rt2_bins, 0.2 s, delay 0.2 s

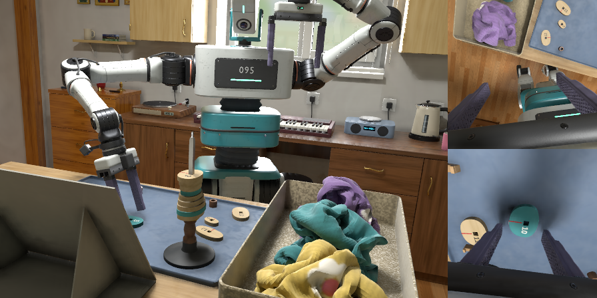R 421 -332 44, 14 27 -95, -89 45 0, 76. L 281 120 454, 0 0 -100, 0 -100 0, 128. Base. Camera 1514 -179 514, -96 8 -25, 7 100 4

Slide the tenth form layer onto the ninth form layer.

0 128 128 124 128 128 128 104 128 128 128 128 128 128 0 128 128 128
